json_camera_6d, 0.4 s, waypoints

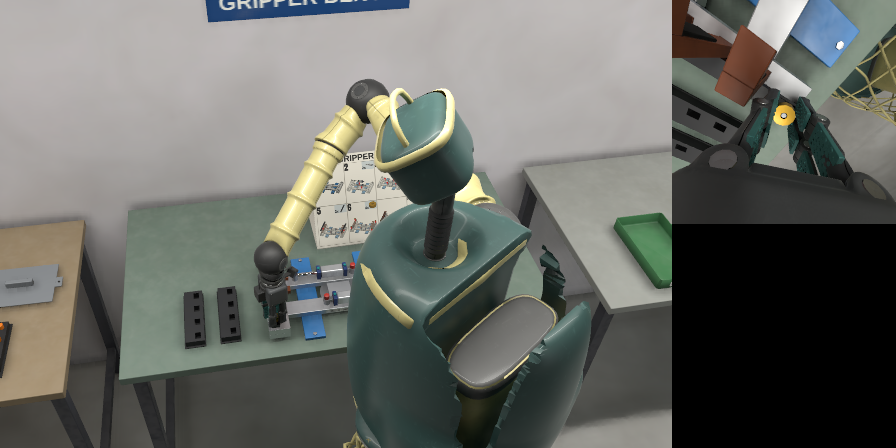R -172 255 1886, -2 73 69, 47 61 -63, 23. Base. Camera 1568, 2 -73 -68
{"arm": {"position": [-0.172, 0.255, 1.886], "rotation": [0.881, -0.311, 0.355, 0.472, 0.612, -0.634], "gripper": 0.023}, "base": [0.000, 0.000, 0.000]}

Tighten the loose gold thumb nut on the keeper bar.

{"arm": {"position": [-0.172, 0.255, 1.886], "rotation": [0.993, -0.066, 0.095, 0.115, 0.684, -0.720], "gripper": 0.015}, "base": [0.000, 0.000, 0.000]}
